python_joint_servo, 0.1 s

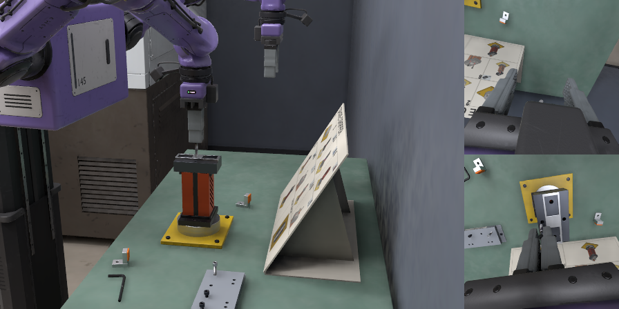R joints 125 18 61 116 96 74 -128, 373 -13 240, -1 0 -100, -17 99 0, 8. L joints 144 66 44 108 76 108 7, 460 337 331, 0 -1 -100, -12 99 -1, 72. Torso joints 822. Base. Camera 788 -1147 593, -27 91 -31, 96 28 0
right.servo_j([2.190, 0.311, 1.061, 2.018, 1.679, 1.295, -2.235])
right.gripper.move(0.008)
left.servo_j([2.511, 1.149, 0.771, 1.893, 1.324, 1.884, 0.116])
left.gripper.move(0.072)
torso.move(0.822)
base.move(0.000, 0.000, 0.000)

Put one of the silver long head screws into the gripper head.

right.servo_j([2.185, 0.304, 1.060, 2.021, 1.674, 1.288, -2.222])
right.gripper.move(0.000)
